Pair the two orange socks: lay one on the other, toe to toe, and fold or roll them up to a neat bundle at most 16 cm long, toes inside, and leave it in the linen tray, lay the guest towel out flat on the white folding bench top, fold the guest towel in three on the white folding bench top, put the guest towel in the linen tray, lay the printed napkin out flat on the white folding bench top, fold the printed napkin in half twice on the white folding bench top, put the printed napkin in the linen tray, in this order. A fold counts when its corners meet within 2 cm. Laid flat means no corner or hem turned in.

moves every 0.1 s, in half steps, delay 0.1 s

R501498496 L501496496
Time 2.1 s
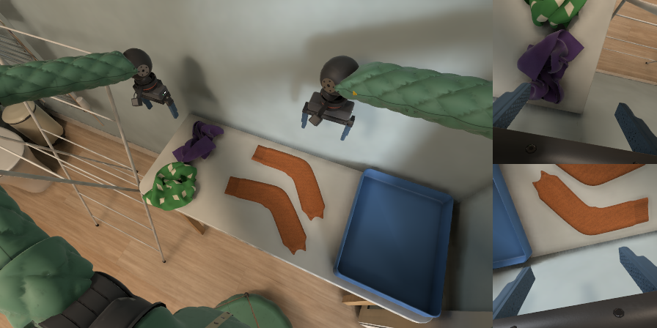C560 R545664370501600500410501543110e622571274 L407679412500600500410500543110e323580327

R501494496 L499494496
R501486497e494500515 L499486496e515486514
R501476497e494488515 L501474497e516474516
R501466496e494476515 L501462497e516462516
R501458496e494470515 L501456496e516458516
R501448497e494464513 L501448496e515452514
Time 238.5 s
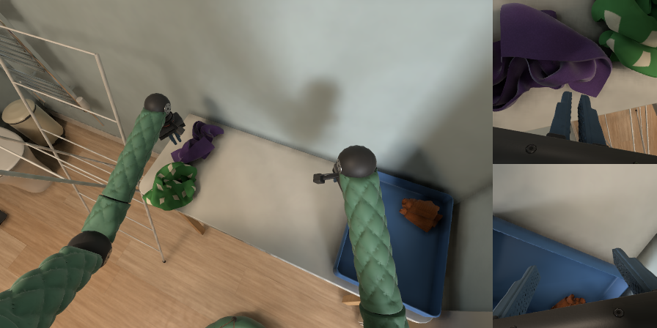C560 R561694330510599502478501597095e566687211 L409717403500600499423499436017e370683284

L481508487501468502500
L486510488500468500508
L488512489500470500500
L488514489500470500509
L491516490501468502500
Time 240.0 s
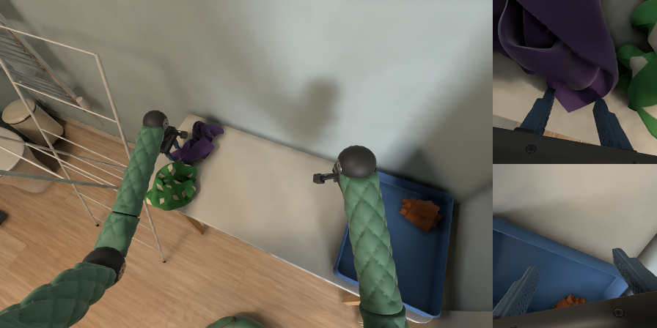C560 R560694330511599502478501597095e566686211 L403734399500600499470499404050e379690275

L506512498
L503506497
hold
hold
hold
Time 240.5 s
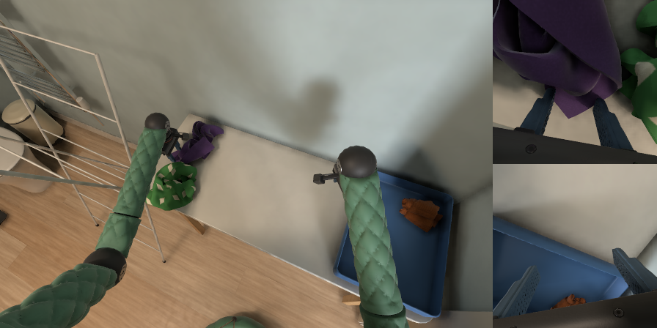C560 R561694330511599502478501597095e565686211 L403735399500600500470500404050e379691275

hold
hold
L503504495500500500492
hold
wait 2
L501504497498500501495
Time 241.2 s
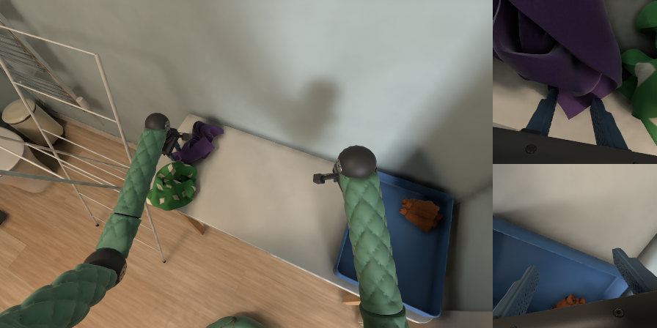C560 R561694330511599502478501597095e565686211 L404735399500600500471500404042e379691275

hold
L501504496501500502494
hold
L501504496500500500494
hold
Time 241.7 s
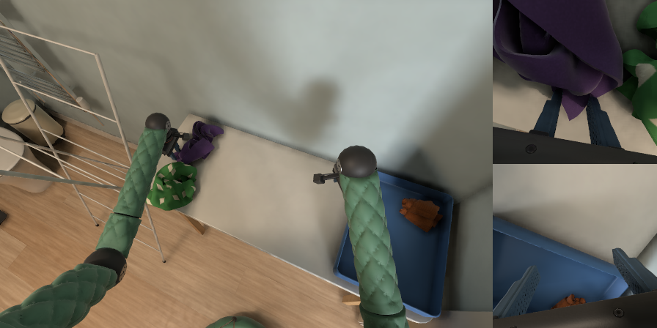C560 R561694330511599502478501597095e566686211 L404735399500600500471500404027e379691275

L501504496500500500493
hold
L501504496498500501495
hold
L501504496500502500493
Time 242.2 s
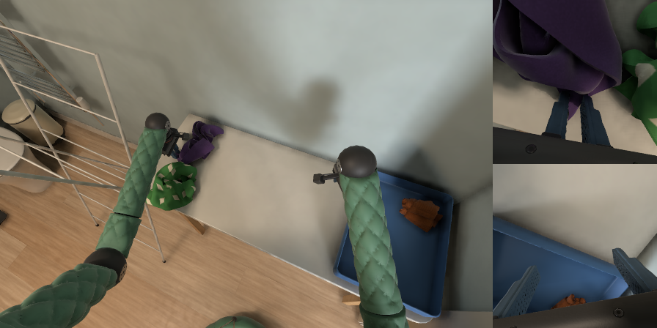C560 R561694330511599502478501597095e566686211 L404735399500600499471499404016e380691275

hold
L501504496500500500497
hold
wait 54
L503498495
L505492496
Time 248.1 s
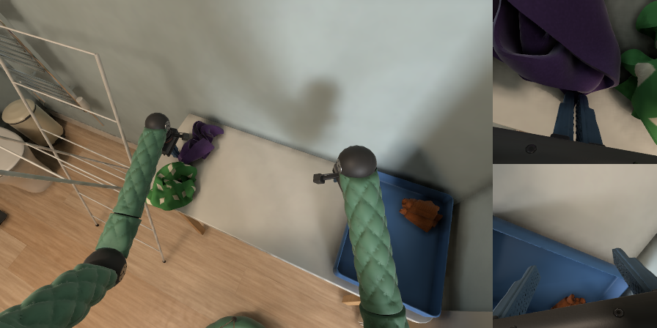C560 R561694330511599502478501597095e566686211 L404735399500600500470500404005e379691275

L505486496
L505480496500500500495
L504478494
L504478494
L503478497
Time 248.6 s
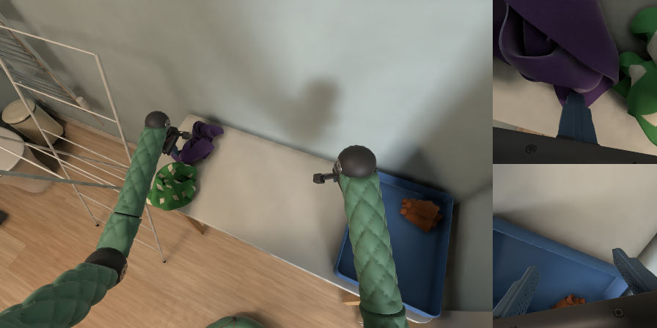C560 R561694330511599502478501597095e566687211 L405732399500600499470500404000e380691275

L503478497
L503480497
L506482498
L504486499
hold
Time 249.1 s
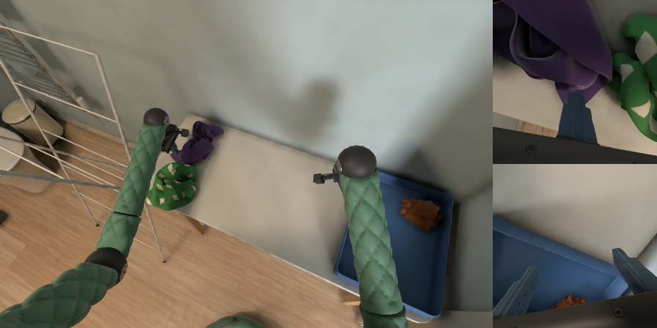C560 R561694330511599502478501597095e566686211 L406728399500600499470500404000e380690276

hold
hold
L510476505501516502514
L519454513501530502522
L523448513500536500500
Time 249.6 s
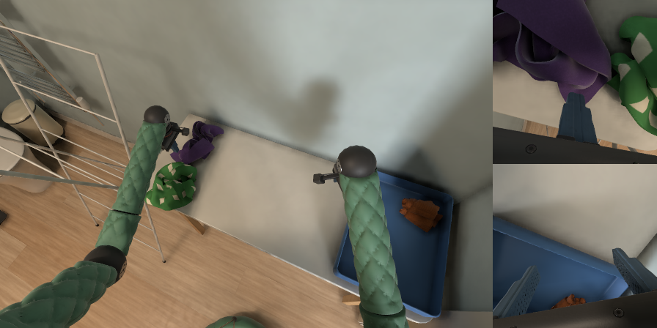C560 R561694330511599502478501597095e566686211 L408723400499600500460500408001e379689278

L523454507499538498532
L524460509500538500500
L527470510500538500503
L527482510500536500500
L528490510500534500504
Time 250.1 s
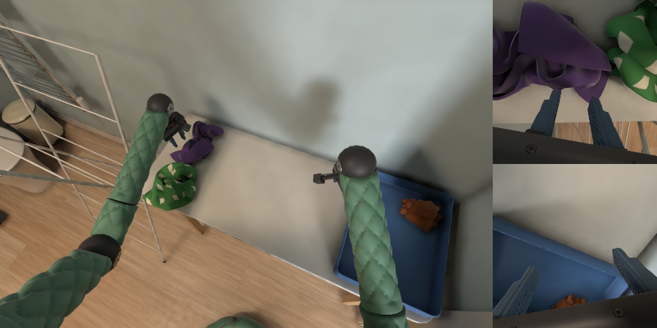C560 R561694330511599502478501597095e566686211 L414715403499600500431499427036e375684285

L528494510500534500500
L528496508499534498504e498478532
L528496508499534498500
L530494509500536500504
L532494508500534500500
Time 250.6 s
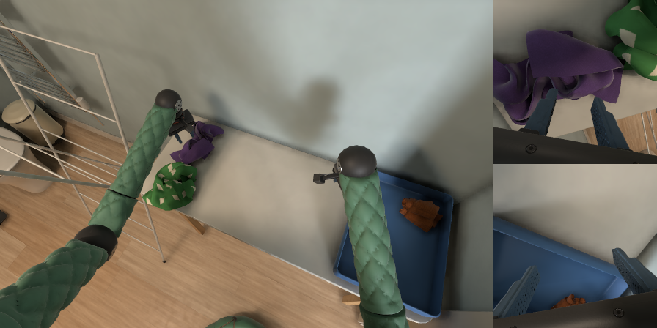C560 R561694330511599502478501597095e566686211 L422715407499600499412499453048e374680291

L532494508502534499504
L532492508502534499500
L532494506500534500504
L531496505500534500500
L531496505500534500503
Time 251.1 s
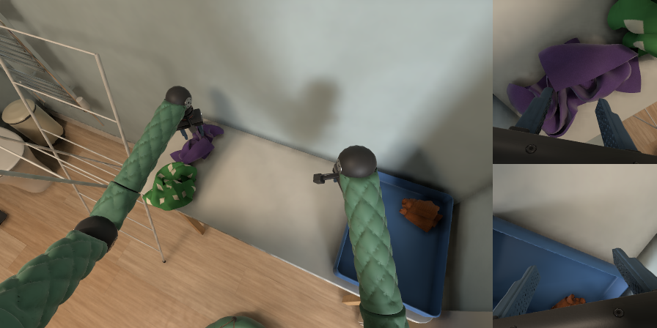C560 R561694330511599502478501597095e566686211 L430714409499600500401499483056e374676296

L533494504499534498500
L532494502499532498500
L521494499502520499500
hold
L499496498500502500500
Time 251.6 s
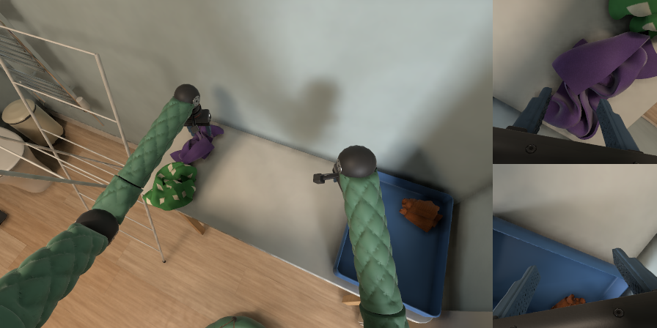C560 R561694330510599502478501597095e566686211 L436714410499600500400499504059e375674299

L499496498
hold
hold
hold
L497500497497508490503
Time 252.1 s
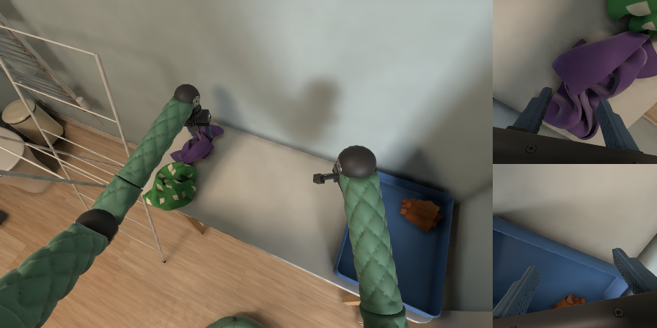C560 R561694330511599502478501597095e566686211 L436714410499600500400499505059e375674299

L492504496494516481494
L488506496492520475500
L490504495490522476494
L490504495491520478500
L492506494493520477497
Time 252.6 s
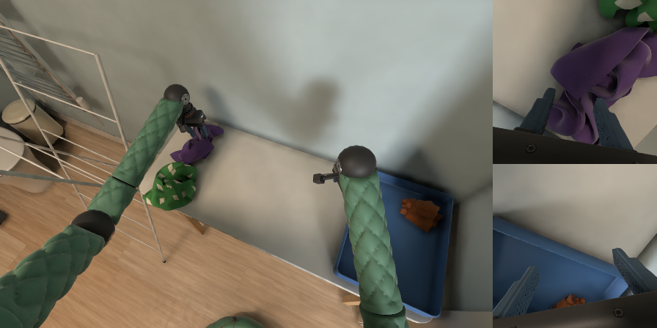C560 R560694330511599502478501597095e566686211 L433716410518598491404520521050e373674299

L491508492492520475500
L489506493490522476497
L489504493490522476500
L490504495493520477497
L489506493493520477500
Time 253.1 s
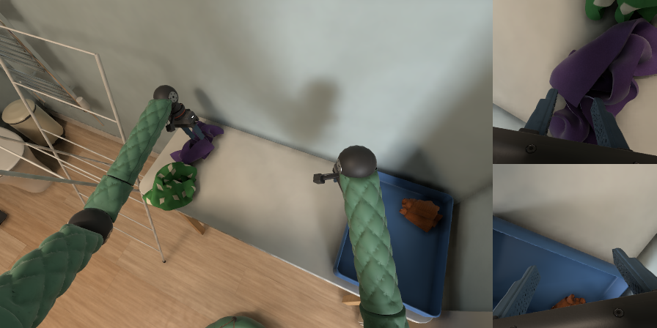C560 R561694330511599502478501597095e566686211 L430719409536590477417542536041e372673300

L489504493491520478497
L489504491491520478500
L489504491491522478497
L489504491493522477500
L489502491493520477500
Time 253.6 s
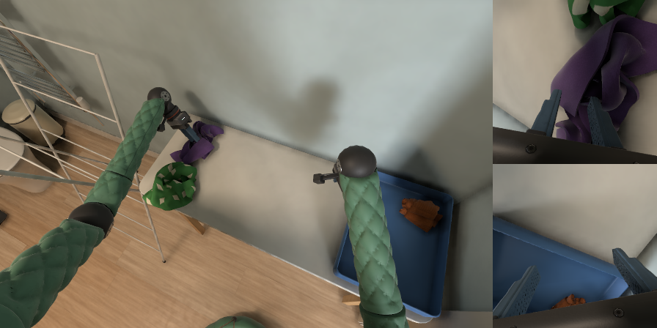C560 R561694330511599502478501597095e566686211 L426721408548579462436561547035e373670304

L493500492493512485500
hold
hold
hold
hold
hold
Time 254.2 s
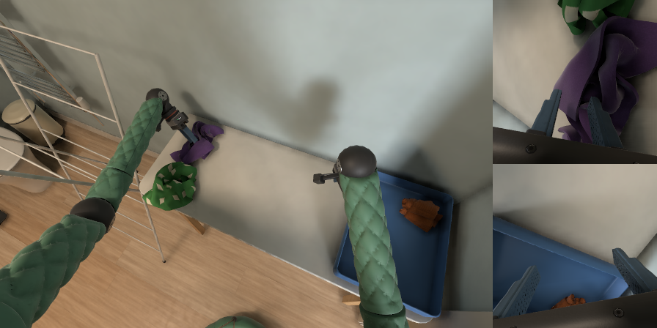C560 R561694330511599502478501597095e566686211 L425722407551574457443567548035e374668306

L508508493
L513518489
L517520488
L517516488
L515514489
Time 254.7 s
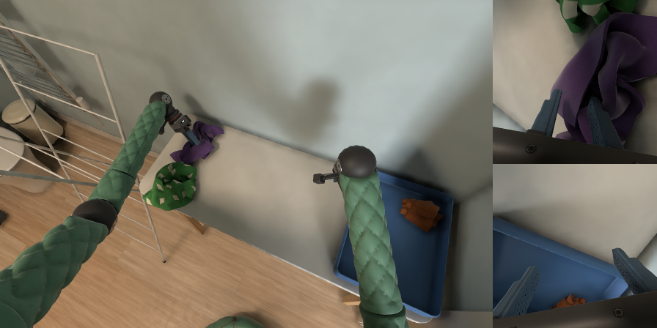C560 R561694330511599502478501597095e566686211 L429726405551574457443567548035e376670305

L511512488
L510506491
L508502493502500499494
L508500493
L506498492500500500488
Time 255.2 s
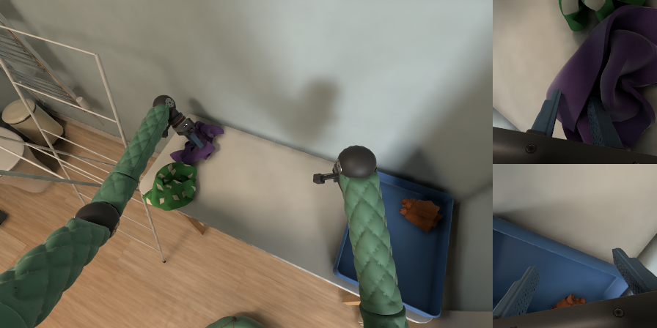C560 R561694330511599502478501597095e566686211 L431728404551575458443566548030e377671303

hold
L504496494500500500492
L504496494
L504494494500500500495
hold
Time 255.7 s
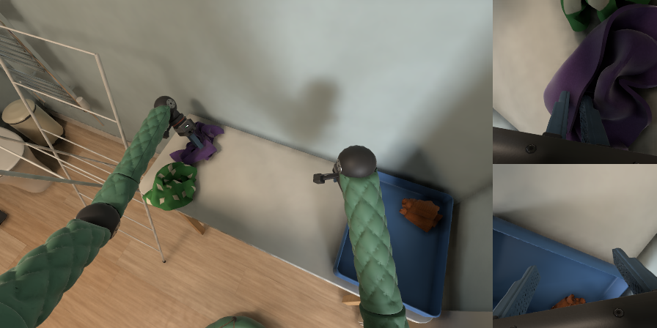C560 R561694330511599502478501597095e566686211 L432728403551575457443567548010e377672303

L503494495
L501496496500500500497
L501496497500500500497
L503494497500500500495
hold
